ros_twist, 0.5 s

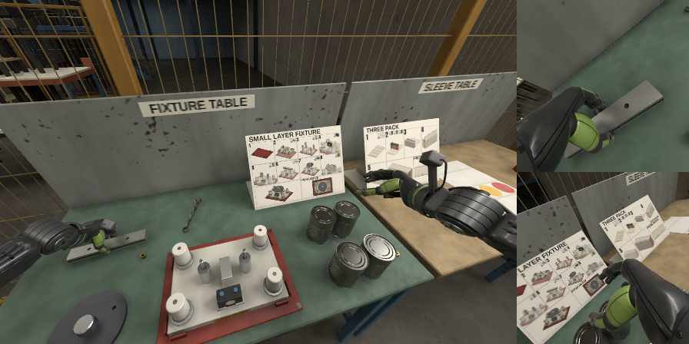R 517 -305 236, 55 61 -57, 74 -67 0, 63, tips 15 8 124, 24 86 125, 7 86 125, -10 40 66, -21 39 60. L 466 496 19, -1 0 -100, -94 -34 1, 34, tips 16 -23 124, 24 -72 125, 6 -72 125, -10 -42 57, -21 -41 52. Base. Camera 109 1 583, 80 0 -60, 0 -100 0

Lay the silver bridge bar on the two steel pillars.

right_twist: {linear: {x: 0.000, y: 0.000, z: 0.000}, angular: {x: 0.00, y: 0.00, z: 0.00}}
right_gripper: {position: 0.063}
right_thumb: {thumb_x: 0.000, thumb_y: 0.000, thumb_z: 0.000}
right_index: {index_x: 0.000, index_y: 0.000, index_z: 0.000}
right_middle: {middle_x: 0.000, middle_y: 0.000, middle_z: 0.000}
right_ring: {ring_x: 0.000, ring_y: 0.000, ring_z: 0.000}
right_little: {little_x: 0.000, little_y: 0.000, little_z: 0.000}
left_twist: {linear: {x: 0.000, y: 0.000, z: 0.092}, angular: {x: 0.00, y: 0.00, z: 0.00}}
left_gripper: {position: 0.019}
left_thumb: {thumb_x: 0.000, thumb_y: 0.000, thumb_z: 0.000}
left_index: {index_x: 0.000, index_y: 0.000, index_z: 0.000}
left_middle: {middle_x: 0.000, middle_y: 0.000, middle_z: 0.000}
left_ring: {ring_x: -0.002, ring_y: -0.002, ring_z: -0.001}
left_little: {little_x: 0.000, little_y: 0.000, little_z: 0.000}
cmd_vel: {linear: {x: 0.000, y: 0.000}, angular: {z: 0.000}}
